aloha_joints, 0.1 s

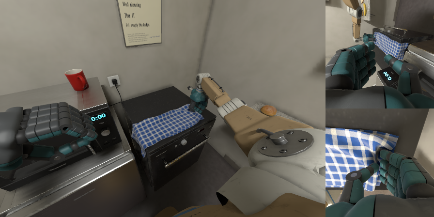R joints 37 50 47 41 -93 67, 551 -637 29, 3 -3 -100, 3 -100 4, 1, tips 0 -16 180, 43 11 184, 14 11 184, -14 11 184, -43 11 184. L joints 32 34 132 94 -91 -12, 391 48 340, 8 -85 -52, -10 51 -86, 26, tips 0 27 180, 43 -24 183, 14 -24 183, -14 -24 183, -43 -24 183. Torso joints 545. Head -31 39. Camera 95 -46 604, 66 -40 -63, -52 -85 0
[0.567, 0.589, 2.308, 1.634, -1.585, -0.204, 0.17, 0.000, 0.027, 0.180, 0.043, -0.024, 0.183, 0.014, -0.024, 0.183, -0.014, -0.024, 0.183, -0.043, -0.024, 0.183, 0.651, 0.881, 0.827, 0.717, -1.616, 1.172, 0.01, 0.000, -0.016, 0.180, 0.043, 0.011, 0.184, 0.014, 0.011, 0.184, -0.014, 0.011, 0.184, -0.043, 0.011, 0.184, 0.545, -0.549, 0.681]

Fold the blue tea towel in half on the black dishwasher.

[0.566, 0.595, 2.310, 1.638, -1.580, -0.203, 0.17, 0.000, 0.028, 0.180, 0.043, -0.024, 0.183, 0.014, -0.025, 0.183, -0.014, -0.025, 0.183, -0.043, -0.024, 0.183, 0.625, 0.897, 0.888, 0.722, -1.623, 1.197, 0.00, 0.000, -0.011, 0.180, 0.043, 0.007, 0.184, 0.014, 0.007, 0.184, -0.014, 0.016, 0.184, -0.043, 0.007, 0.184, 0.544, -0.548, 0.681]
